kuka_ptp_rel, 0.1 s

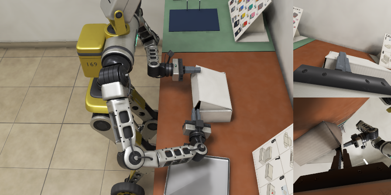R joints 16 51 -43 88 -31 68 -95, 361 -139 100, -3 100 0, -96 -3 28, 8. L joints 15 28 -77 127 116 86 79, 376 72 156, 100 5 -7, 6 -100 3, 0. Torso joints 388. Base. Camera 298 -1066 1221, -11 67 -74, 99 8 -7

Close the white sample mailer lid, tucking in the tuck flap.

R: PTP_REL {A1 -0.26, A2 1.16, A3 0.73, A4 -0.36, A5 0.79, A6 1.36, A7 -0.12}
R: GRIP(8.9)
L: GRIP(0.3)
